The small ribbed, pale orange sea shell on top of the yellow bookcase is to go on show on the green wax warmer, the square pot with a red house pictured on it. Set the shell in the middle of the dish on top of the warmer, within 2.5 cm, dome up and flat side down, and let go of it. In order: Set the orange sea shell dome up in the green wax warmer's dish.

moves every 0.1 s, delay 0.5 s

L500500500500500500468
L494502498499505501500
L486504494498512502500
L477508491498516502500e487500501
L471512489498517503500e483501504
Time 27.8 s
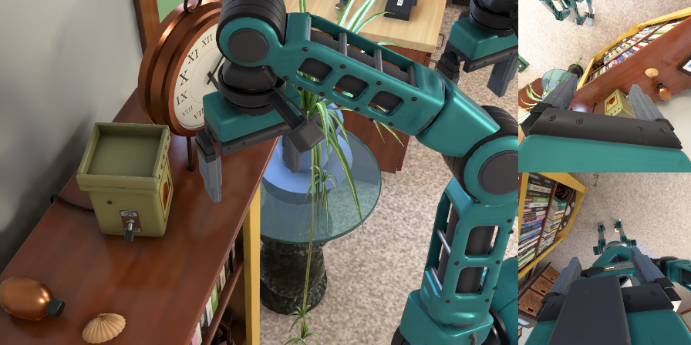C548 R573641411500600500590500543094e638621417 L497635371500600500410500457094e561616362

L467514488497517503500e481503506
L466514487497517503500e478504507
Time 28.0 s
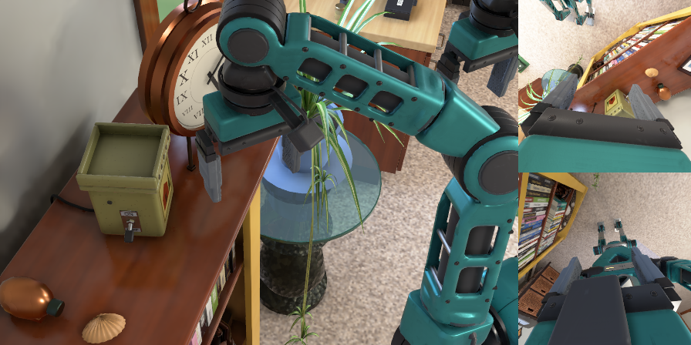C548 R573641411500600500590500543094e638621417 L497635370499600500409499458094e561616362

L465516487497517503500e477504505
L464518487497517503500e477504504
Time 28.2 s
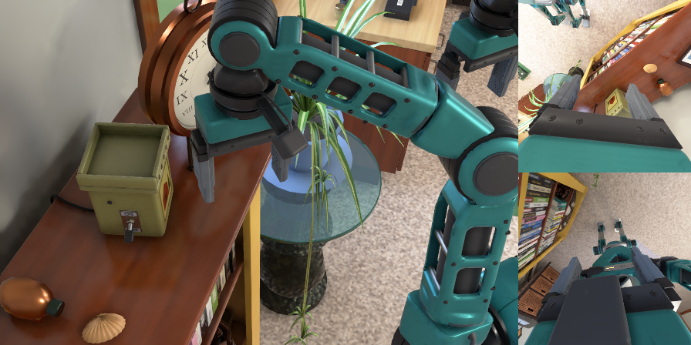C548 R573641411500600500590500543094e638621417 L493637369498600499405497468079e559616362

L465519486496518502500e477504502
L467520487496517502500
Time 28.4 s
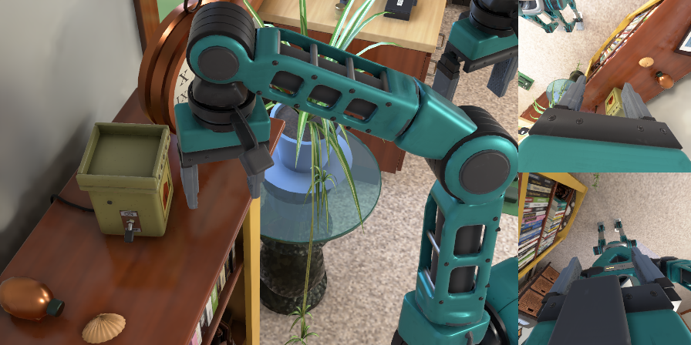C548 R573641411500600500590500543094e638621417 L486640366495600497402495480062e555616362

L469522488496517502500e481505499
L470524489496517502500e482506503
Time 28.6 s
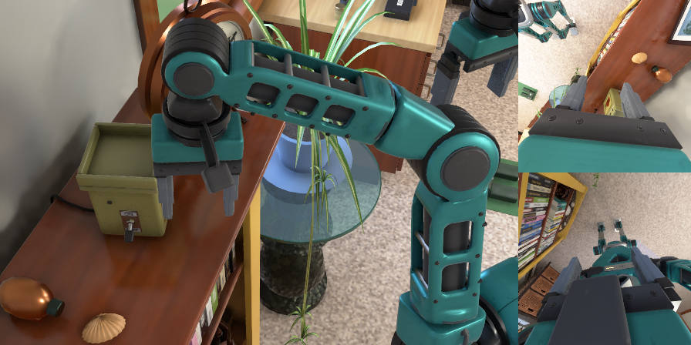C548 R573641411500600500590500543094e638621417 L478643364493600496400493494062e550617364

L472527489496517502500e484506502
L474530489495517502500e487504499
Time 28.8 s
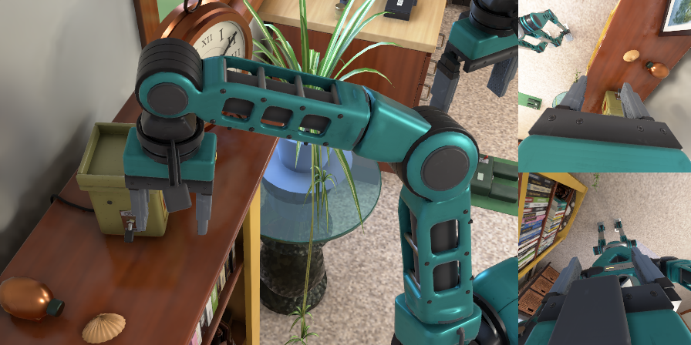C548 R573641411500600500590500543094e638621417 L470647361491599495401491507062e545618365

L476532490495517502500e489503497
L480533492495517502500e491503497
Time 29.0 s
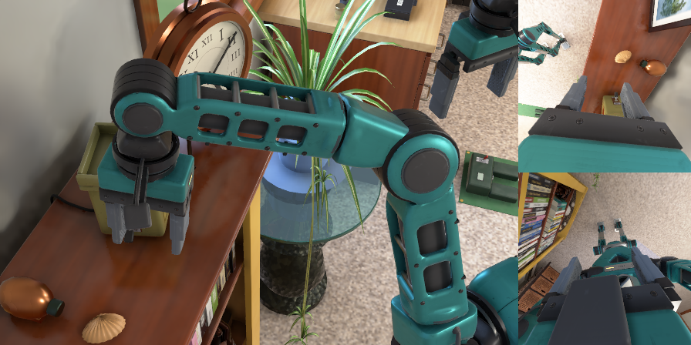C548 R573641411500600500590500543094e638621417 L463651358489599493403490520062e540619364

L483534494495517502500
L485536496495517501500
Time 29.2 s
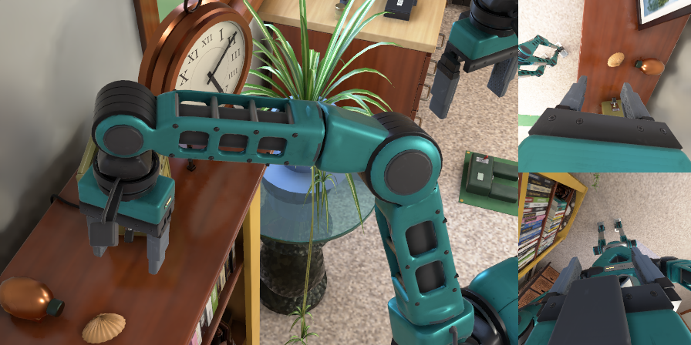C548 R573641411500600500590500543094e638621417 L456657356486599492406490533062e536620365

L488534498495517501500
L492531499494516501500
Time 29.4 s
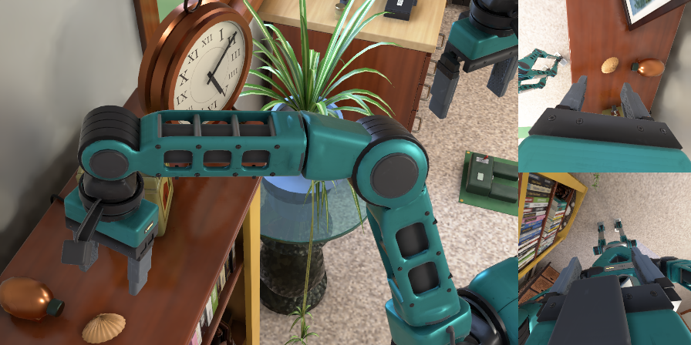C548 R573641411500600500590500543094e638621417 L451664353484598490412490546062e533621365

L496524499494516501500
L498517500494516501500e502498497
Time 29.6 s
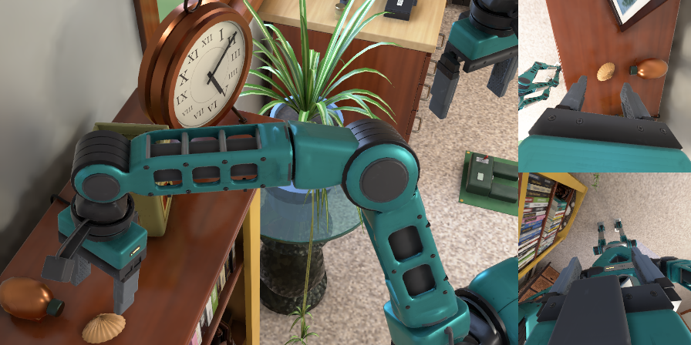C548 R573641411500600500590500543094e638621417 L446671352481598488419491557062e530622364

L499510500495512501500
hold
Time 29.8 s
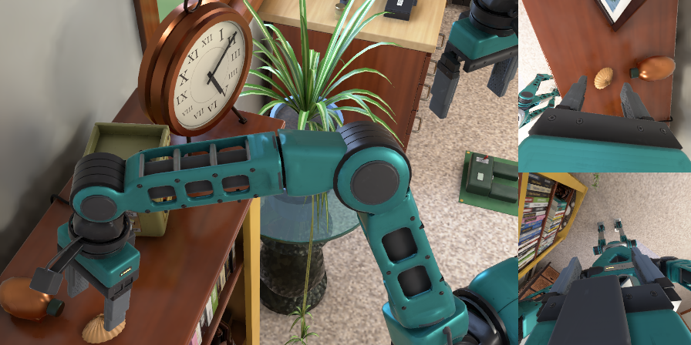C548 R573641411500600500590500543094e638621417 L443679351479597487427493568062e528623364

L500500500500501500500
hold
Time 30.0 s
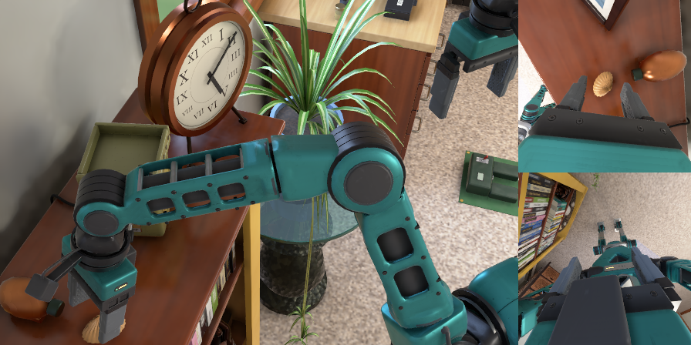C548 R573641411500600500590500543094e638621417 L442686351477596485436496577062e527624365

hold
L500501500
